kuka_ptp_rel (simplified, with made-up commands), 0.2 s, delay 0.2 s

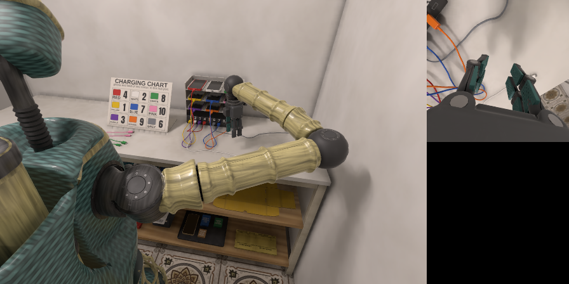R joints 116 71 73 114 96 95 -79, 646 -422 845, 5 -7 -100, -85 -52 -1, 48. Torso joints 405. Base. Camera -329 -453 1392, 84 11 -54, 15 -99 3

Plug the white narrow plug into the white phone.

PTP_REL {A1 1.01, A2 3.24, A3 -0.65, A4 3.02, A5 0.87, A6 0.58, A7 14.00}
